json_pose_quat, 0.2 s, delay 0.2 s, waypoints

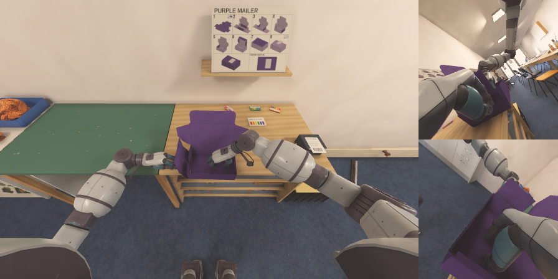R 514 -58 823, 9 2 -100, -2 100 2, 37, tips 20 29 152, 30 86 154, 6 88 154. L 489 175 859, 6 -70 -71, -6 70 -71, 0, tips 21 -53 152, 30 -64 154, 6 -59 152. Base. Head 0 50. Camera 104 0 1543, 64 0 -77, 0 -100 0
{"right": {"position": [0.514, -0.058, 0.823], "rotation": [0.044, -0.008, 0.999, 0.008], "gripper": 0.037, "thumb": [0.020, 0.029, 0.152], "index": [0.030, 0.086, 0.154], "middle": [0.006, 0.088, 0.154]}, "left": {"position": [0.489, 0.175, 0.859], "rotation": [0.019, -0.039, 0.923, -0.382], "gripper": 0.000, "thumb": [0.021, -0.053, 0.152], "index": [0.030, -0.064, 0.154], "middle": [0.006, -0.059, 0.152]}, "base": [0.000, 0.000, 0.000], "head": [-0.001, 0.874]}

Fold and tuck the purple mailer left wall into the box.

{"right": {"position": [0.513, -0.059, 0.812], "rotation": [0.039, -0.009, 0.999, 0.014], "gripper": 0.022, "thumb": [0.022, 0.035, 0.152], "index": [0.029, 0.084, 0.154], "middle": [0.006, 0.086, 0.154]}, "left": {"position": [0.516, 0.142, 0.882], "rotation": [0.001, -0.004, 0.925, -0.380], "thumb": [0.025, -0.080, 0.139], "index": [0.029, -0.042, 0.144], "middle": [0.007, -0.054, 0.149]}, "head": [0.002, 0.873]}
